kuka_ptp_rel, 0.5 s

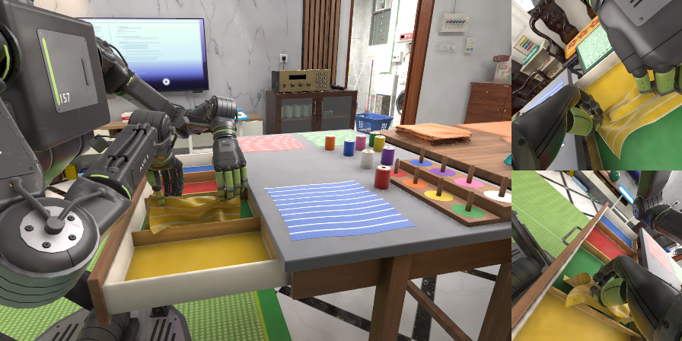R joints 41 32 -71 130 59 -71 -14, 238 13 742, 1 0 -100, -15 99 0, 0, tips 16 43 122, 21 57 125, 4 56 125, -13 52 122, -27 53 109. L joints 39 32 -52 111 66 -73 -23, 386 35 742, 0 0 -100, -15 99 0, 0, tips 17 -44 122, 21 -59 125, 4 -58 124, -12 -54 121, -27 -55 109. Torso joints 311. Base. Camera 444 -639 1041, 3 94 -33, 100 -4 -2

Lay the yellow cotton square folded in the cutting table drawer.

R: PTP_REL {A1 -2.22, A2 5.77, A3 0.13, A4 -0.79, A5 1.56, A6 4.25, A7 -5.86}
L: PTP_REL {A1 -0.25, A2 -4.46, A3 -2.52, A4 -4.50, A5 -3.57, A6 1.93, A7 -0.29}
